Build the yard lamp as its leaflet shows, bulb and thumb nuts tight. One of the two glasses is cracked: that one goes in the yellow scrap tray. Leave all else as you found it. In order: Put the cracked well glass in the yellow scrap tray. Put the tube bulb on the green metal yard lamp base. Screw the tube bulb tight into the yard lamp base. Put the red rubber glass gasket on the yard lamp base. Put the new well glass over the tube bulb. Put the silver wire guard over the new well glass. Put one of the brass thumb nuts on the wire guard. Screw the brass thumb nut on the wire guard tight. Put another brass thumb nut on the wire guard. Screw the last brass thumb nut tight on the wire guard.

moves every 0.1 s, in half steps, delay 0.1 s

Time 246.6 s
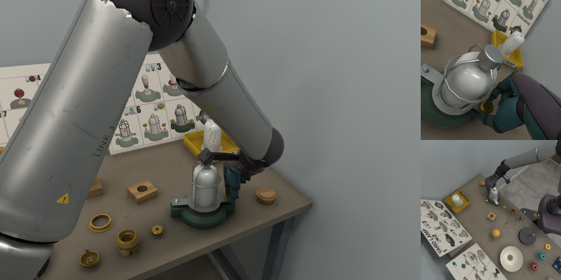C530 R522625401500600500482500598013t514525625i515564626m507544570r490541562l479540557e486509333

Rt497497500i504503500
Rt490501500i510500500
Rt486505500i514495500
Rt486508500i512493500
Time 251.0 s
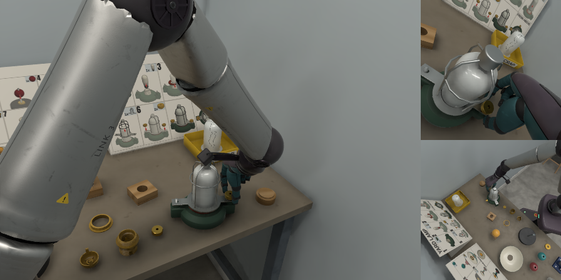C530 R522625401500600500482500598011t500527625i530562626m507544570r490541562l479540557e486509333

Rt503510499i497491498
Rt508511499i493489497
Rt509506500i494492498
Ri495493498
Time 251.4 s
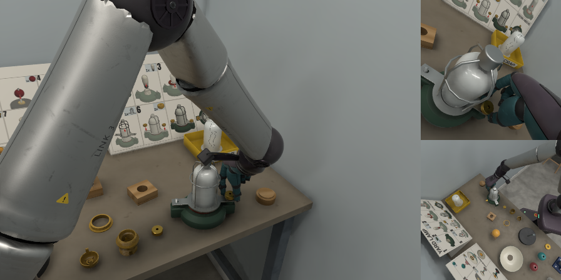C530 R522625401500600500482500598002t501534625i528557626m507544570r490541562l479540557e486509333

Rt509505500i495494498
Rt510505499i495494497
Rt510506498i494494497
Rt511506498i494493497
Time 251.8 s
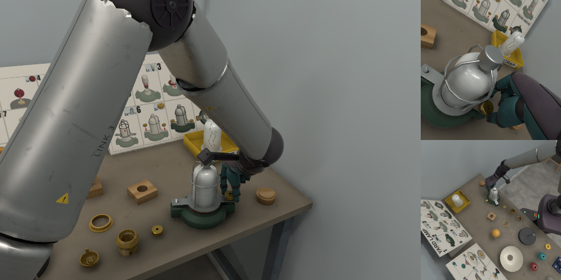C530 R522625402500600500482500598006t504531625i525559626m507544570r490541562l479540557e486509333

Rt511507498i494493497
Rt511508498i495492497
Ri496491497
Rt504499500i496501500
